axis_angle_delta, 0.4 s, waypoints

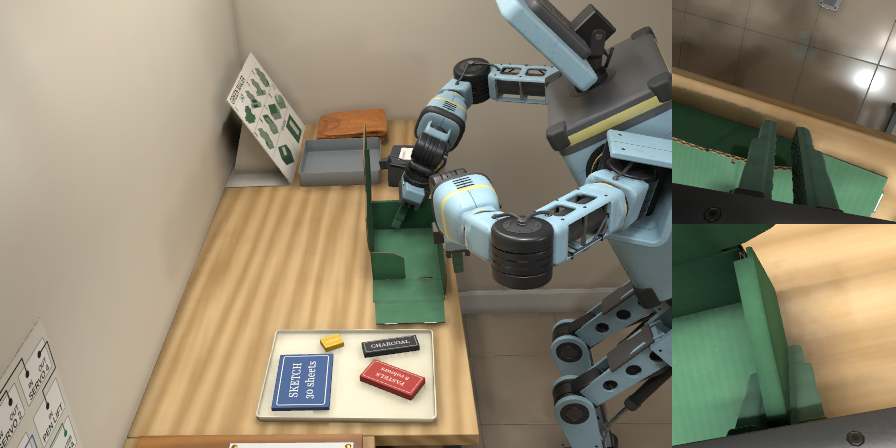R 549 -49 21, 39 7 -92, 18 -98 -1, 9. L 375 210 79, -6 -23 -97, -20 96 -22, 14. Base. Camera 266 1580 970, 23 -84 -50, -97 -22 -7

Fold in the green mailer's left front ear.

right position: 0.1 -0.3 -2.0; rotation: -0.07 -1.00 -0.05 1.1; gripper: 0.0
left position: 3.3 0.7 -4.4; rotation: 0.16 -0.99 -0.02 5.4
base: 0.0 0.0 0.0
